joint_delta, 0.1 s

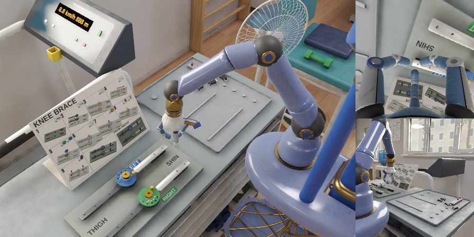R joints -23 30 17 98 -10 54 -37, 448 277 103, 0 1 -100, 17 98 1, 24, tips 0 -20 133, 18 10 132, -17 10 132. Torso joints 538. Base. Camera -129 949 1138, 44 -53 -72, -76 -65 1

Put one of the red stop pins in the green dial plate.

R538484479522515492512501t500501500i500500500m500500500 B500500500
